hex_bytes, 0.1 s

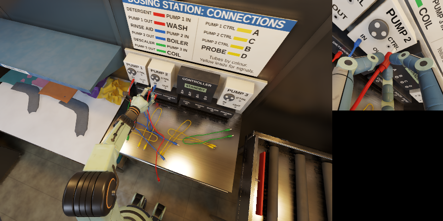R -109 708 510, 39 22 89, 87 -41 -28, 12, tips 0 -15 146, 10 6 145, -14 8 146. Base. Camera 1909, -2 88 48, 100 2 0

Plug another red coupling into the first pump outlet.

7DC72789387B78E811FFF800800800800800800800800800800800800
